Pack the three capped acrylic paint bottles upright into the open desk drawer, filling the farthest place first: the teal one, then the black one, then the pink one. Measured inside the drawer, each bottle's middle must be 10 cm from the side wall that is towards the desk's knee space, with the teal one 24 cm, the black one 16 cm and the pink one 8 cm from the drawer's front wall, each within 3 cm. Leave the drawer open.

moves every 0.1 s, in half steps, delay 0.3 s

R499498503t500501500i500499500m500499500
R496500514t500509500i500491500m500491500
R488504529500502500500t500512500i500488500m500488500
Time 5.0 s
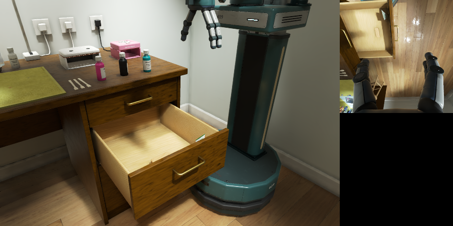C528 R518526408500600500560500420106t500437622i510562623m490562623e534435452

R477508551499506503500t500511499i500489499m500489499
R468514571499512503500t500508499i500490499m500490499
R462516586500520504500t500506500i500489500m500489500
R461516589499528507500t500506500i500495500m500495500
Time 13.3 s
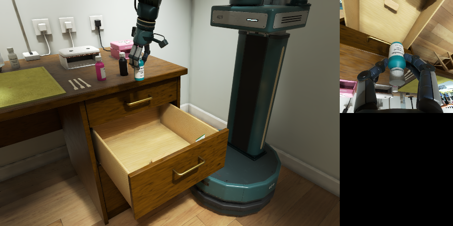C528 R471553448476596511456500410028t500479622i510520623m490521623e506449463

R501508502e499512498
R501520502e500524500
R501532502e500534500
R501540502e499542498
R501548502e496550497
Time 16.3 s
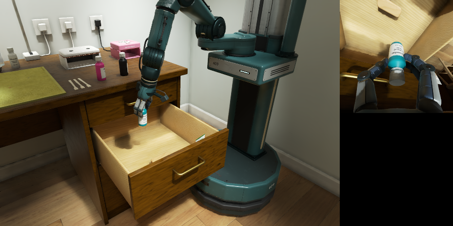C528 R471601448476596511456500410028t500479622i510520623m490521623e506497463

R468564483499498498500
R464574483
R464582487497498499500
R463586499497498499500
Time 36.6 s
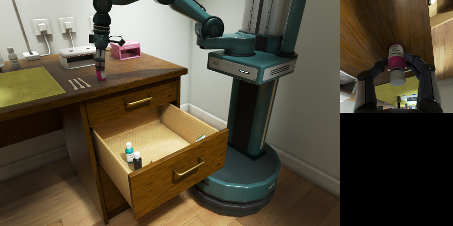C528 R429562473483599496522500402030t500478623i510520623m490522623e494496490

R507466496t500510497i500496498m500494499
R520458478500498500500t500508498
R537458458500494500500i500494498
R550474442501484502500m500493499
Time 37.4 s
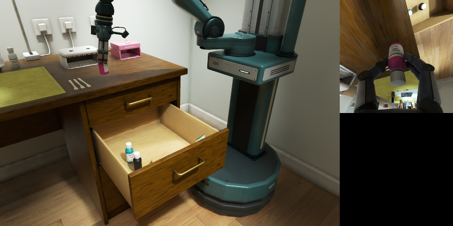C528 R438553463483598495530500405028t500479622i510519623m490522623e502489486

R560498430499470498500
R555498437499480498500
R546498446500488500500
R527500470
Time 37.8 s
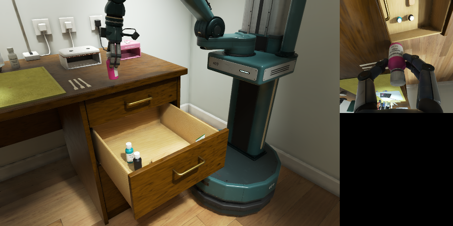C528 R450553448485598491551501414027t500479622i510519623m490522623e508486482

hold
hold
hold
hold
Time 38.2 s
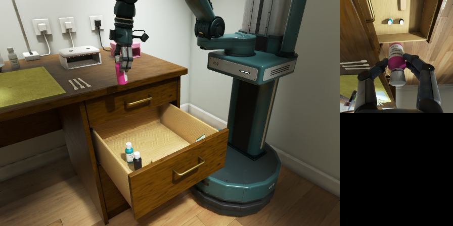C528 R458553438485598490558501418027t500479622i510519623m490522623e511485478

hold
R500498504
hold
hold
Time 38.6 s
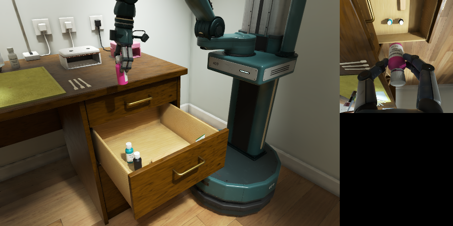C528 R458553438486598490558500418027t500479622i510519623m490522623e511485478

hold
R507514496
R514534493500498500500
R522556486500494500500
R528574481498490501500
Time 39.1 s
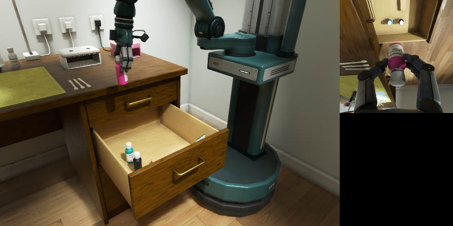C528 R458553438486598490558500418027t500479622i510519623m490522623e511485478

R532586474497484499500
R531590472497478499500
R530592471497472499500
R528590472496468500500
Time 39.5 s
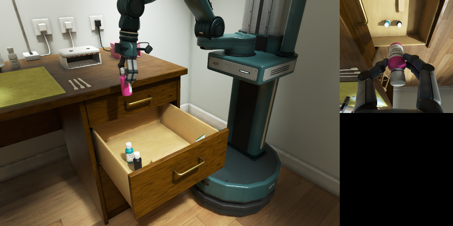C528 R463567435486598489562500422027t500479622i510519623m490522623e510488474

R526590473496466502500
R524590473496466502500
R524594473496466500500
R522596477497466499500
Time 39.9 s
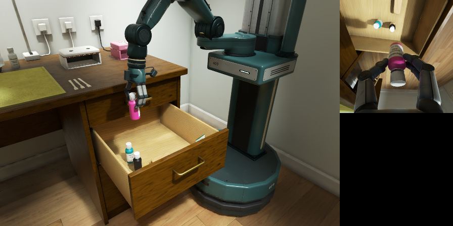C528 R469588428490598485578498437027t500479622i510519623m490522623e506497467

R519596481497468499500
R516598483496470500500
R510598485496474502500
R508598489498478501500
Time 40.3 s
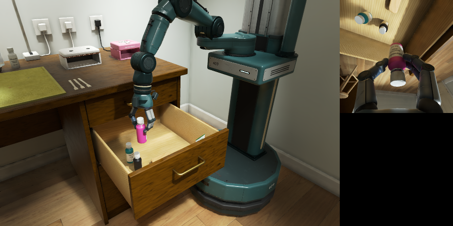C528 R474609422494598481591498459027t500479622i510519623m490522623e502512460

R507596492498484501500
R508592494497492499500
R506578494497496499500
R504560498
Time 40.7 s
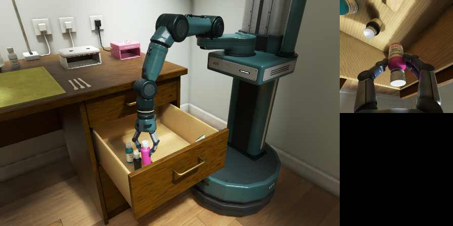C528 R476631419498598479597497476027t500479622i510519623m490522623e501532457

R500540500
R500524500
R501512502
Rm500491497
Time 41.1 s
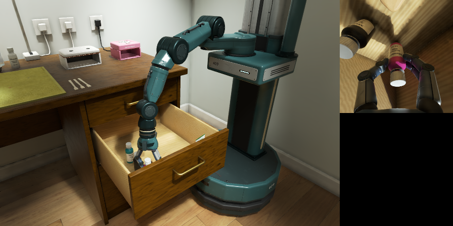C528 R477647418499598478598496479027t500479622i510519623m490522623e502547456

hold
hold
R501498502t500505499i500497499m500495499
R501494502t500501500i500500501m500500501
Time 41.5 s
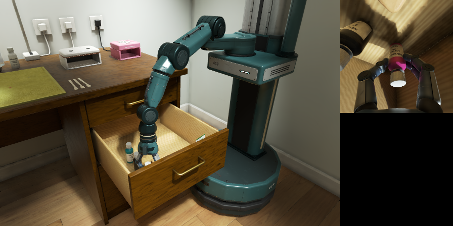C528 R477649418499598478598497479027t500479622i510519623m490522623e502548456

R501490502t500499500i500502500m500502500
R501482502t500497500i500503500m500503500
R501464502t500496500i500504500m500503500
R499444503t500492500i500509500m500507500
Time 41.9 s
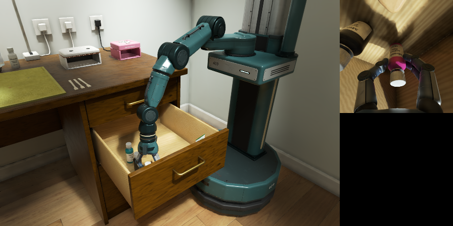C528 R477649418499598478598497479029t500478622i510520623m490523623e502547456

R497422504t500486500i500515500m500513500
R495406503500500500500m500511500
R484402508m500507500
R471404513
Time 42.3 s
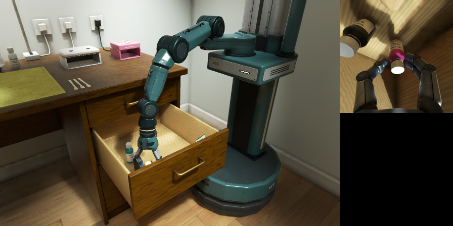C528 R477640418498598478598497479041t500472622i510526623m490528623e501536457

R463412515
R465424514
R480454509
R493484504
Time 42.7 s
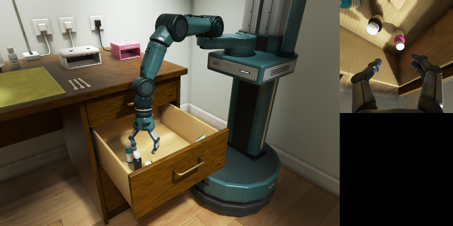C528 R472619420498597478598497479060t500462622i510536623m490537623e500519462

hold
hold
hold
hold
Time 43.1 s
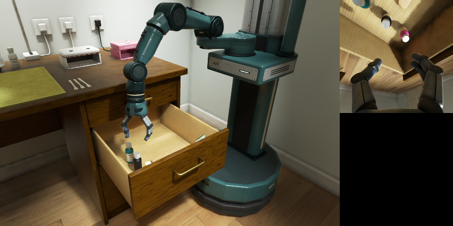C528 R469611421498598478598497479060t500462622i510537623m490537623e499516463

hold
hold
hold
hold
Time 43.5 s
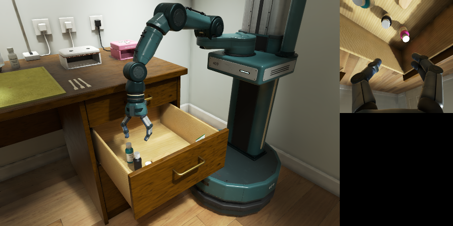C528 R469611421499598478598497479060t500462622i510537623m490537623e499516463

hold
hold
hold
hold
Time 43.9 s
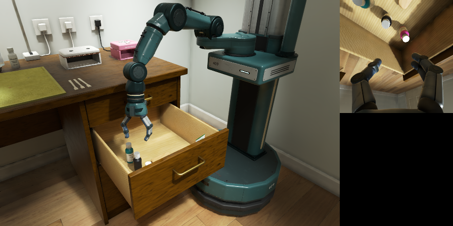C528 R469611421499598478598497479060t500462622i510537623m490537623e499516463

done
